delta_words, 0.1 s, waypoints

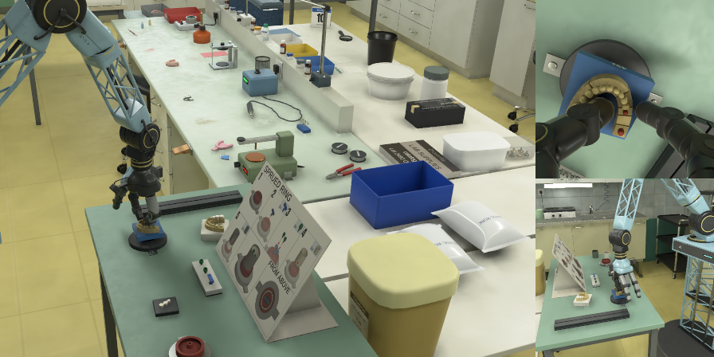R -327 1055 1706, -2 100 6, -66 -6 75, 20, tips 0 -22 175, 30 105 171, 0 21 179, -30 106 171. Camera 1974, 1 47 88, 100 -3 0

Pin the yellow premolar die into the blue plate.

R up 11 near 1 tipaway 0 open 5t500496500i500501499m500501500r500500500
